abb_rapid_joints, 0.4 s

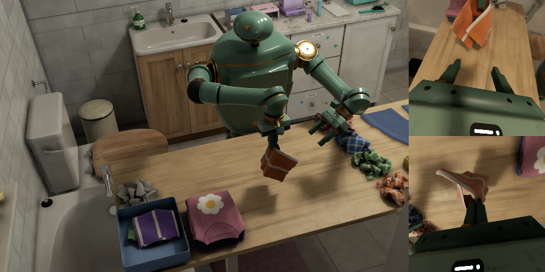R joints 122 20 -98 77 147 -115 89, 564 -99 231, -1 -1 -100, 9 -100 1, 2. L joints 66 27 -27 96 126 -112 -4, 547 91 206, 3 -78 -63, -100 0 -5, 70. Torso joints 237. Base. Camera 1690 -587 1243, -77 16 -62, 26 96 -7
T_ROB_R: MoveAbsJ [122.4,19.8,-98.2,77.0,146.9,-115.0,89.4], vmax, fine, tool0;
T_ROB_R: g_MoveTo 2.4;
T_ROB_L: MoveAbsJ [65.5,27.0,-27.1,96.4,126.4,-111.9,-4.1], vmax, fine, tool0;
T_ROB_L: g_MoveTo 70.3;
Set_torso [237.2];
Set_base [0.0,0.0,0.0];

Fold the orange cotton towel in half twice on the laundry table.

T_ROB_R: MoveAbsJ [119.0,24.8,-93.3,79.4,146.0,-110.8,83.3], vmax, fine, tool0;
T_ROB_R: g_MoveTo 4.1;
Set_base [0.1,0.0,0.0];
